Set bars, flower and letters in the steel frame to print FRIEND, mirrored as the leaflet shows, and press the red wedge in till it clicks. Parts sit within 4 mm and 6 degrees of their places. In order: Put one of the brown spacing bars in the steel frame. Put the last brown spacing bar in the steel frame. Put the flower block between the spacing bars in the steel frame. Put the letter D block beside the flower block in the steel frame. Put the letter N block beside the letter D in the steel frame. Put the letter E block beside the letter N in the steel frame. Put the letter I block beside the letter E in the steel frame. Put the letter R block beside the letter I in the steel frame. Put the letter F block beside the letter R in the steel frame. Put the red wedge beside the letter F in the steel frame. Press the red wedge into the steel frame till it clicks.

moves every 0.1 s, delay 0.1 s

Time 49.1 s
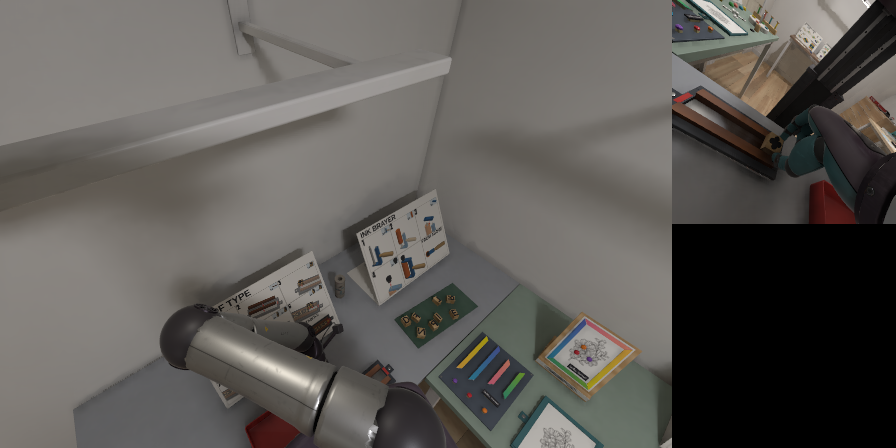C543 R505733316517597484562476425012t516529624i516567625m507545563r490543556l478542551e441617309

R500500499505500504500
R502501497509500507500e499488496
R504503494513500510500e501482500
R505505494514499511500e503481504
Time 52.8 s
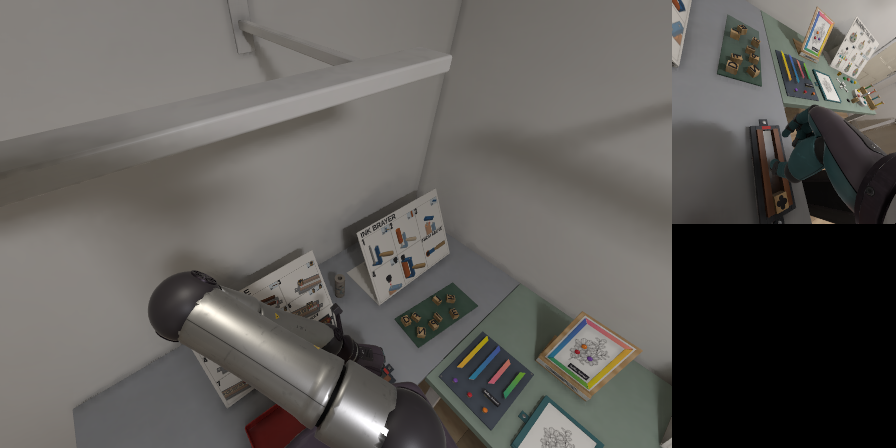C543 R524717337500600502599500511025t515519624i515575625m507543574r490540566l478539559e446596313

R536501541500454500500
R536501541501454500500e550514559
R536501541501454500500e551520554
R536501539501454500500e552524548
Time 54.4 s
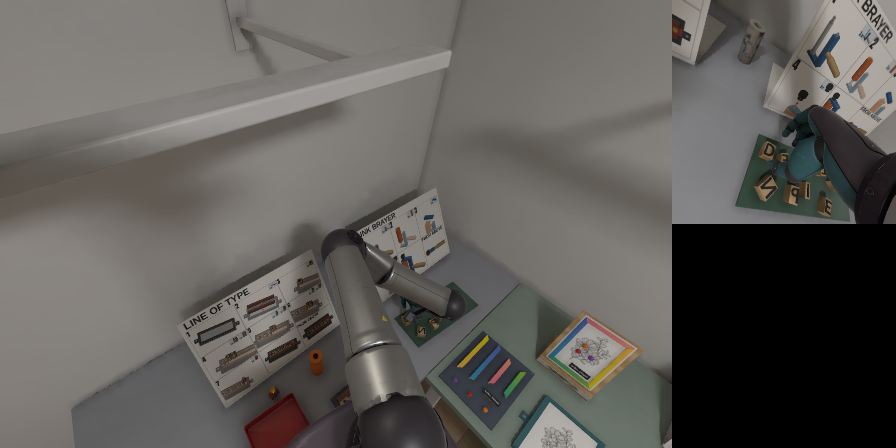C543 R561724382500600500460501592025t515519624i515575625m507543574r490540566l478539559e503622359

hold
hold
hold
hold
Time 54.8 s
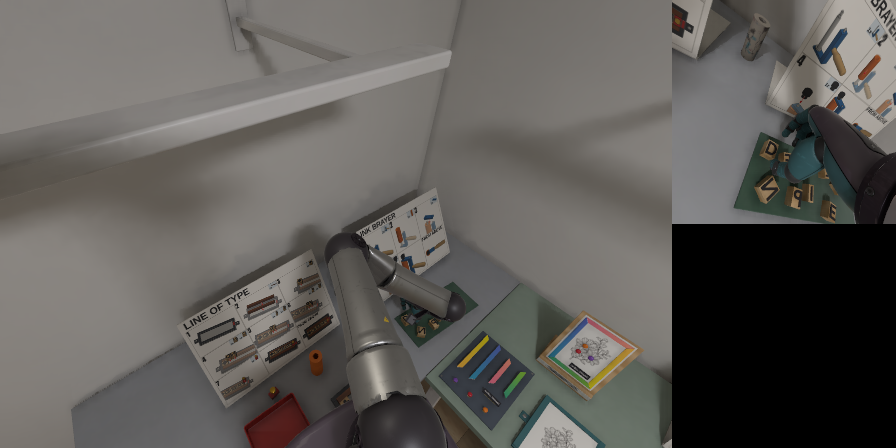C543 R561727382500600500459500591025t515519624i515575625m507543574r490540566l478539559e505624359

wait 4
R499499499
hold
hold
R499506499500498500500
R499513499500497500500
R499518499
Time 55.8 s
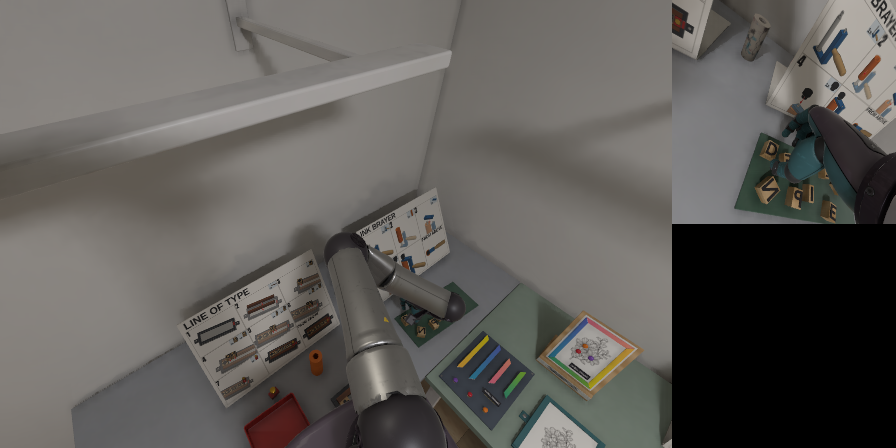C543 R561727382500600500459500591025t515519624i515575625m507543574r490540566l478539559e505624359

R500517499
R500512500
R500508499
hold
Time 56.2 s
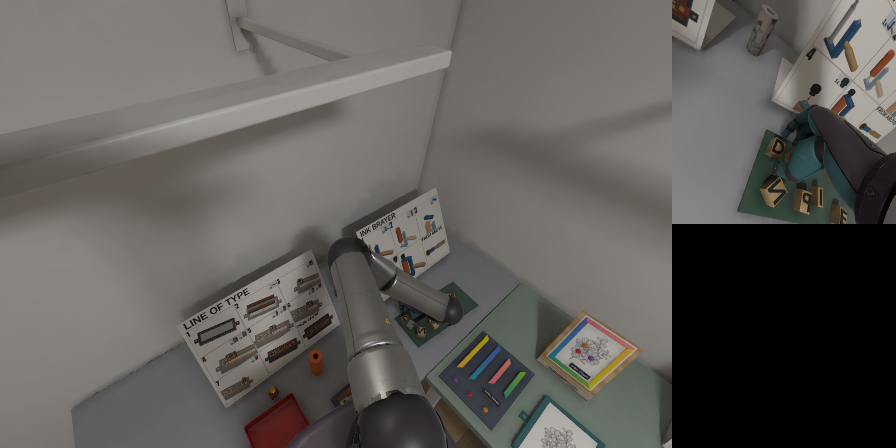C543 R560733382500600500457500590025t515519624i515575625m507543574r490540566l478539559e506628359

hold
hold
Rt500505500i500496500
hold
R500500499
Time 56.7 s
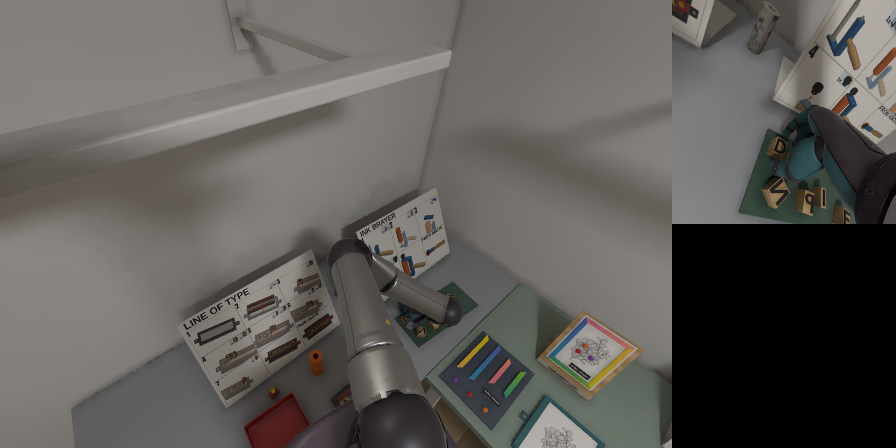C543 R560734382500600500457500590024t515520624i515575625m507543574r490540566l478539559e507629359

Rt500504500i500496500
hold
Rt500503500i500496500
Rt500503500i500496500
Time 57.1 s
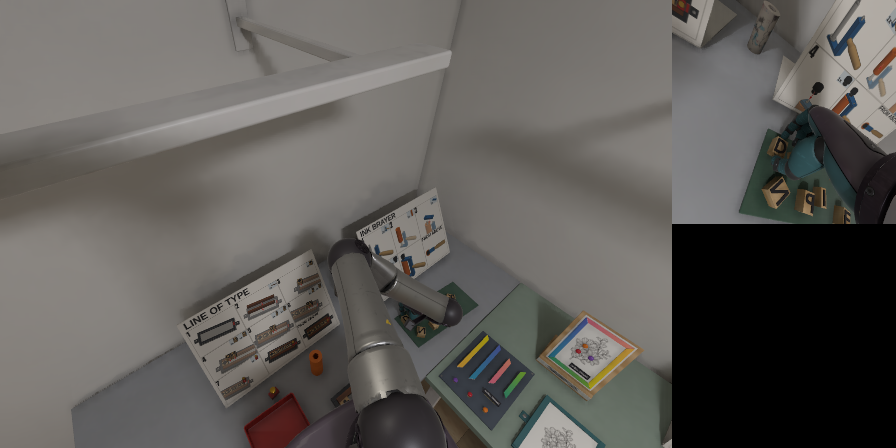C543 R560734382500600500457500590016t515525624i515570625m507543574r490540566l478539559e507629359

Rt500503500
Rt500504500i500496500
Rt500502500i501498500
Rt501507498i502492498m500500498r500500498l501500499
Rt501512496i502487496m500500497r500500497l501500497
R500499499t501513496m500500497
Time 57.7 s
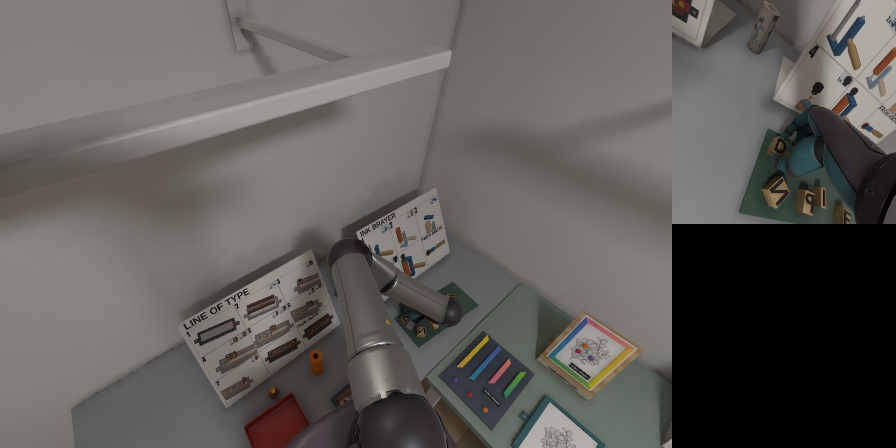C543 R560734382500600500457500590013t515527624i515567625m507543574r490540566l478539559e507629359

R500496499t501514497i501487497m500500497r500500497
R500492499m500500497r500500497l501500498
R501486500m500500497l501501498
R501481500m500500497r500500497l500501498
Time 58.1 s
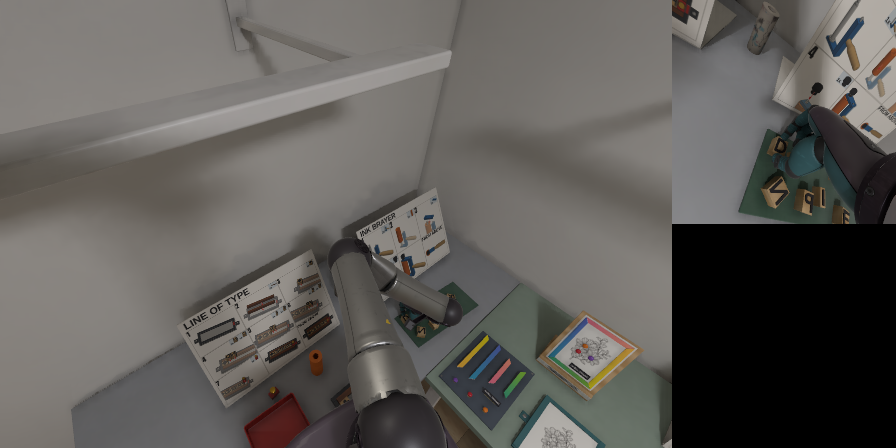C543 R560733382500600500457500590011t515529624i515566625m507543570r490540562l479539556e506628359

R500478500t501513496m500500497l500500498e495488500
R500478499m500500497r500501497l500500498e494488500
R499484499e495491500
Rm500501498r500501498l500501498e498496500
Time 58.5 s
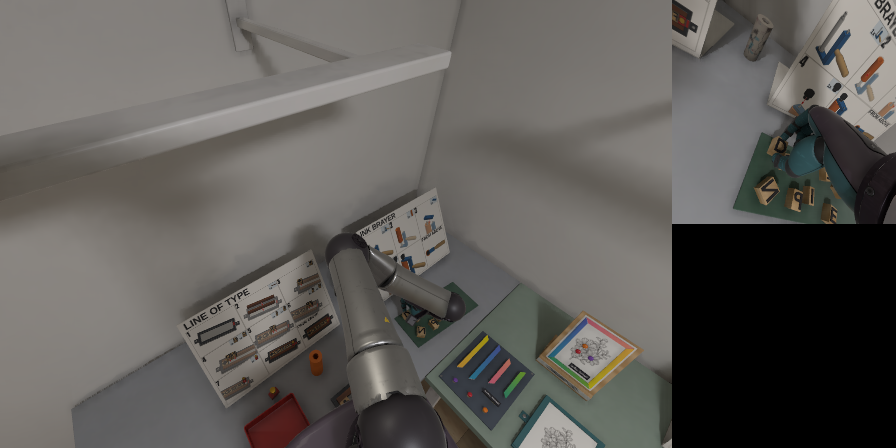C543 R561727382500600500457500590011t515529624i515567625m507543566r490540559l479540553e505624359

R500497499
Rm500501498r499501498
hold
Rm500501499l500501499
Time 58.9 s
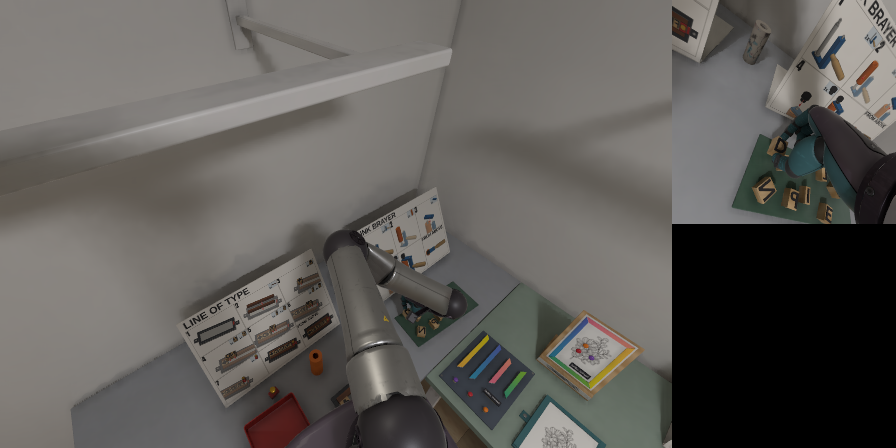C543 R560724382500600500457500590012t515529624i515567625m507544564r490541557l479541551e504622359

hold
R499496498500501500500
R498490497500504501500
R496485494501509501500
R493485490501515501500
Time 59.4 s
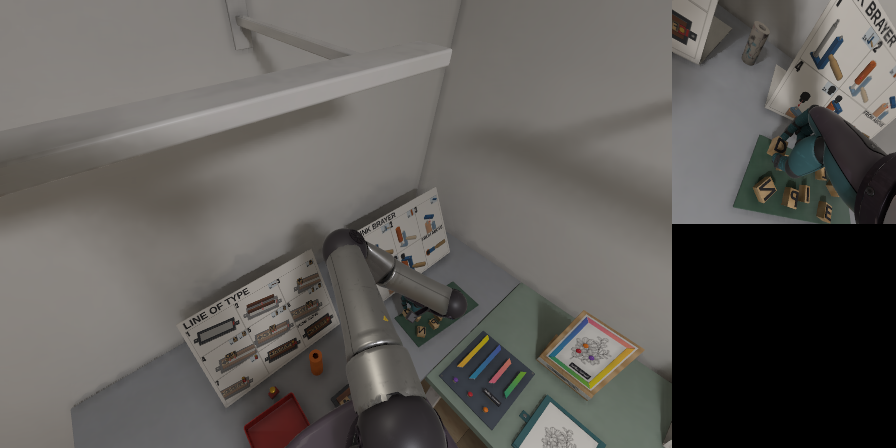C543 R560722381500600500460500592012t515529624i515567625m507545563r490542556l478542551e503620359

R489487486502523500500
R484490481502529500500e470476492
R481491476503535500500e464477488
R477492472503540500500e458475484
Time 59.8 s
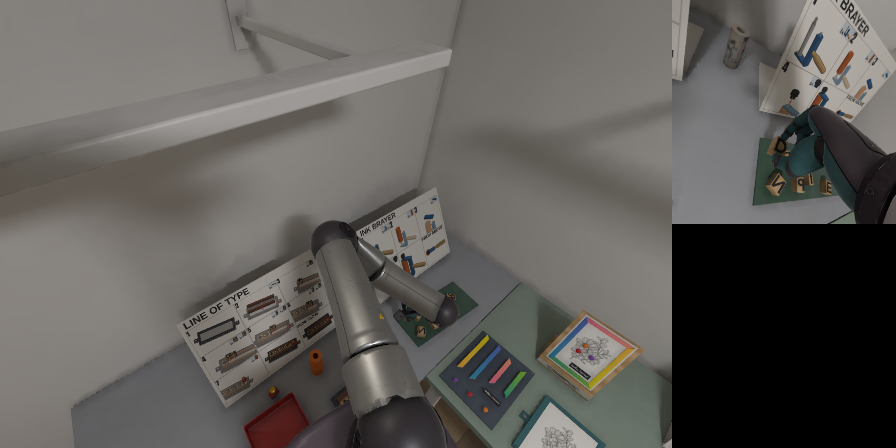C543 R556719377500600502485498599012t515529624i515567625m507545563r490542556l478542551e498614358

R475494468503543500500e453475479
R473495466503544499500
R473498464503545498500
R472498463503545498500
